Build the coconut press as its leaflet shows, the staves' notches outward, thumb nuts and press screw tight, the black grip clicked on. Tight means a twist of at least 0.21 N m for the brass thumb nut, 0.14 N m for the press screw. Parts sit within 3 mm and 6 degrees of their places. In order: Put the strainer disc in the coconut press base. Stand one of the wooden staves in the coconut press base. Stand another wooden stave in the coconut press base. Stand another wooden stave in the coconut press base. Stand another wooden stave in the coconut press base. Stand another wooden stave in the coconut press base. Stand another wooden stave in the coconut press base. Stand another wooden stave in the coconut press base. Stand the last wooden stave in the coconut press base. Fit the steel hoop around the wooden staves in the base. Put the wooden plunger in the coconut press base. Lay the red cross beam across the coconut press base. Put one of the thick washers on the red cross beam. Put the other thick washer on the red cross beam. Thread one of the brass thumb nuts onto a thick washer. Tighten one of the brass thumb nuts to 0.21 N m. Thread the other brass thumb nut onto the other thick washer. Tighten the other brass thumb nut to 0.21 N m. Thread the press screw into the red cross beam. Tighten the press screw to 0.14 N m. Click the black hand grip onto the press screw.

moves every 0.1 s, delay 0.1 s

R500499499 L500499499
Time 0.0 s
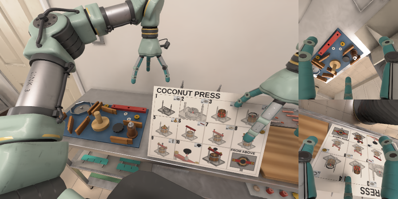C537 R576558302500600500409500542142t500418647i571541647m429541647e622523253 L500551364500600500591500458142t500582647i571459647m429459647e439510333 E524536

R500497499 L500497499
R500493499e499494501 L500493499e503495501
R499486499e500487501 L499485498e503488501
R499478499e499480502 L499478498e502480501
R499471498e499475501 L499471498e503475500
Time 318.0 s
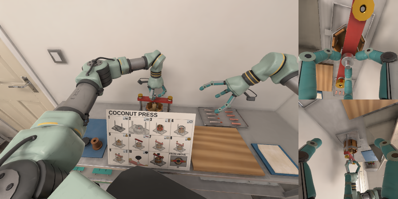C541 R580589357450583525424472441129t500427647i563536647m437536647e613554272 L509610386500600500427500568035t500526632i522487632m478488633e449551347 E526540

L501498499500429500500
L500499499500429500500
L499499499500429500500
L499499499500430500500
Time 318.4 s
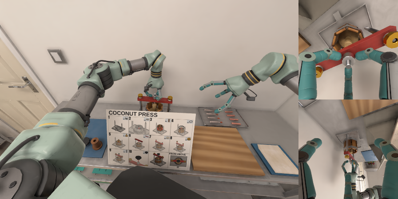C541 R580589357450583525424472441129t500427647i563536647m437536647e613554272 L509610386500600500401500489035t500526632i522487632m478488633e449554348 E526540

L499499499500437500500
L500498499500447500500
L500498499500466500500
hold
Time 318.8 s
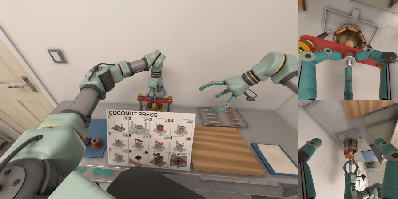C541 R580589357450583525424472441129t500427647i563536647m437536647e613554272 L509610387500600500428500430035t500526632i522487632m478488633e450557348 E526540

hold
hold
hold
L499499498500501500500t500494500i496502500m504502500
L499498498500505500500
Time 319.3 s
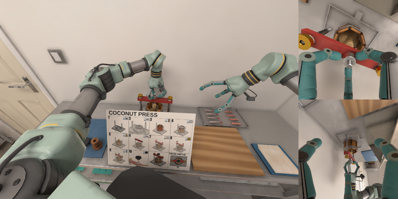C541 R580589357450583525424472441129t500427647i563536647m437536647e613554272 L509610387500600500431500428033t500525632i521488633m479488633e450557348 E526540

L499498497500517500500t500495500i496502500m505502500
L499498496501531500500t500502500i496503500m505502500
L500499497501549500500i496503500m504503500
L500500497500561500500t500499499i498501499m502501499
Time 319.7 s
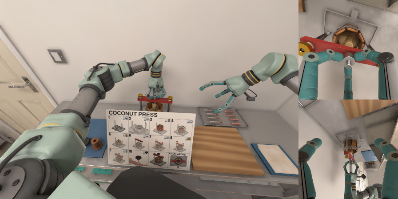C541 R580589357450583525424472441129t500427647i563536647m437536647e613554272 L509610386500600501412500453026t500523633i517490633m483490634e449555348 E526540

L500500497500569500500t500495498i495503496m506503496
L499499497500571500500t500492496i492505493m509505493
L499498497500572500500i491506494m510505493
L499498498500572500500i492506495
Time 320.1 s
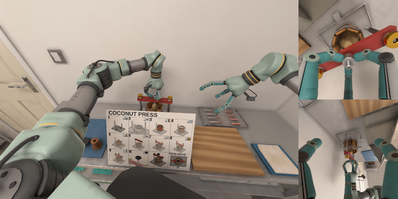C541 R580589357450583525424472441129t500427647i563536647m437536647e613554272 L509611386500600500406500534022t500521631i515490632m484491632e448552347 E526540

L499498498500572500500
L499498498500572500500
L499498498500572500500
L499498499500572500500
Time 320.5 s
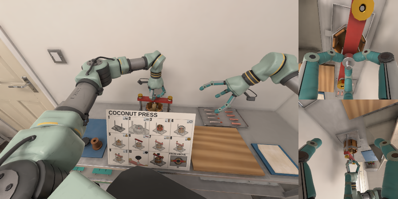C541 R580589357450583525424472441129t500427647i563536647m437536647e613554272 L509611386500600500465500594022t500521631i516490632m484491632e449549347 E526540

L499498499500572500500
L499498499500572499500
L499498499500572499500
L499498499500572499500
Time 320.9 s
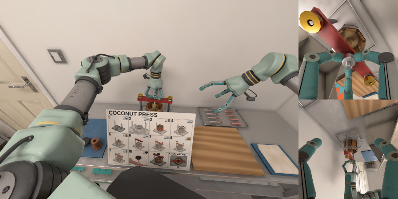C541 R580589357450583525424472441129t500427647i563536647m437536647e613554272 L509611386500600499549501587022t500520631i516490632m484491632e449546347 E526540

L499498499501572500500
L499498499501572500500
L500498500500572500500
L500498499500572500500
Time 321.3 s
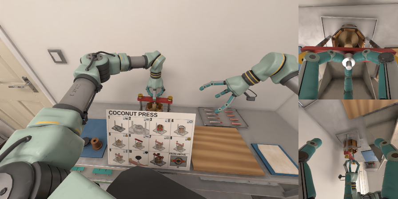C541 R580589357450583525424472441129t500427647i563536647m437536647e613554272 L508611386500600500598500520022t500520631i516490632m484491632e449543347 E526540

L500498499500572500500
L500497499500572500500
L501498499500572500500
L501498499500572500500
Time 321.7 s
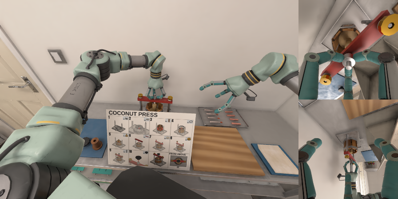C541 R580589357450583525424472441129t500427647i563536647m437536647e613554272 L508611386499600500578500438022t500521631i516490632m484491632e450541346 E526540

L501498499500572500500
L501498499500571500500
L501498499500563500500
L500498499500553500500
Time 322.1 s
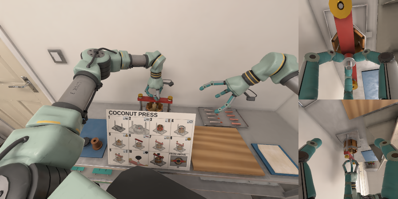C541 R580589357450583525424472441129t500427647i563536647m437536647e613554272 L509611386500600500506500400022t500521632i516491632m484491632e451540346 E526540

L500498498500534500500t500494497i492504495m509504495
hold
hold
hold
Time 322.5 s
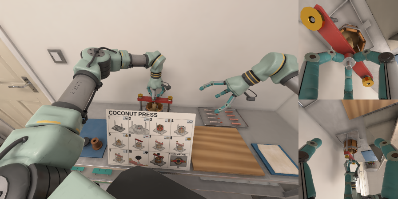C541 R580589357450583525424472441129t500427647i563536647m437536647e613554272 L509611386500600500477500403022t500521632i515490632m484491632e451539346 E526540

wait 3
L499497498
hold
hold
L499497498500499500500t500497498i496502497m505502497
L499497498500496500500t500501500i499500500m500501500
L499497498500484500500t500502500i501499500m499499500
L499497498500469500500t500503500i502499500m498499500
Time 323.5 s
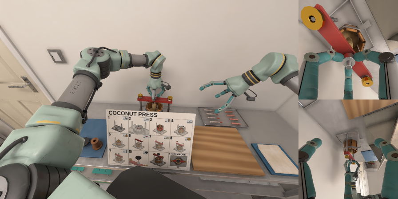C541 R580589357450583525424472441129t500427647i563536647m437536647e613554272 L509611386500600500482500402025t500522632i517489633m483491633e451539346 E526540

L499498498500451500500t500504500i503498500m497498500
L499499498500439500500t500503500m497498500e503511502
L499499498500432500500t500501500
L499500498500429500500i502499500m498499500
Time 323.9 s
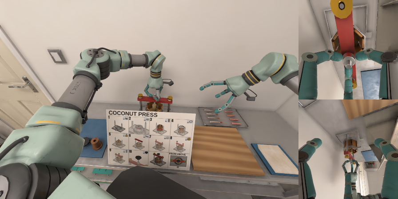C541 R580589357450583525424472441129t500427647i563536647m437536647e613554272 L508611386500600500546500411032t500526632i519488633m480489633e450541347 E526540

L499499499500428500500i502500500m498499500
L499500498500428500500t500500501i502500500
L499499498500428500500
L500499497500428500500
